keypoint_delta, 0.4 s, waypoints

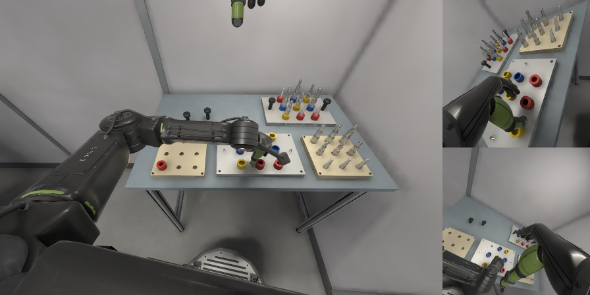R 32 56 325, 0 100 0, 18 0 98, 96, tips 15 -12 123, 21 106 124, 4 106 125, -13 107 122, -28 104 102. L 133 476 340, 1 100 1, -64 1 -77, 51, tips 15 -14 124, 24 -80 125, 6 -80 125, -10 -40 59, -22 -40 54. Base. Camera 551, 0 77 63, 100 0 0

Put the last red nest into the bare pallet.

R498500501t500500500 L337494500503501491498501506t500500500i500500500m500500500r500499507l500501504 B500500500
